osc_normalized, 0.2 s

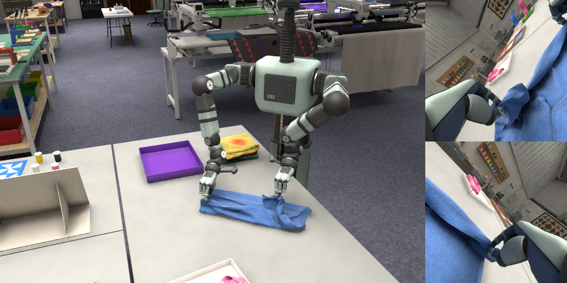R 575 -126 47, 40 5 -91, 91 11 41, 0, tips 13 34 103, 14 46 103, 5 38 53, -8 36 47. L 488 138 95, 36 4 -93, -93 -2 -36, 0, tips 12 -33 103, 14 -47 104, 6 -38 52, -9 -36 47. Base. Camera 1613 496 893, -78 -44 -44, -48 88 -3

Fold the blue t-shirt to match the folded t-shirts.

[-0.017, 0.000, -0.026, 0.005, -0.035, 0.000, 1.00, 0.000, 0.000, 0.000, 0.000, 0.000, 0.000, 0.000, 0.000, 0.000, 0.000, 0.000, 0.000, -0.037, -0.010, -0.068, -0.020, -0.028, 0.048, 1.00, 0.000, 0.000, 0.000, 0.000, 0.000, 0.000, 0.000, 0.000, 0.000, 0.000, 0.000, 0.000, 0.000, 0.000, 0.000]
